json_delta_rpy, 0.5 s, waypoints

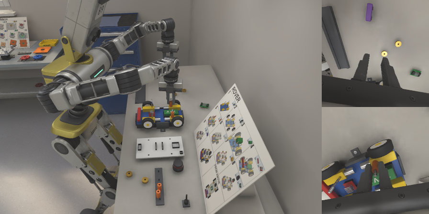R 409 131 85, 0 0 -100, 99 16 0, 14. L 330 360 181, 0 0 -100, 100 1 0, 26. Base. Camera 665 -789 753, -26 76 -59, 95 30 -3

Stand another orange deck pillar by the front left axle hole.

{"right": {"position": {"x": 0.0, "y": -0.4, "z": 9.0}, "rotation": {"roll": 0.0, "pitch": 0.0, "yaw": -0.5}, "grip": 0.23}, "left": {"position": {"x": 0.1, "y": -0.3, "z": 0.4}}, "base": {"forward": -0.1, "left": 0.0, "turn_left": 0.0}}
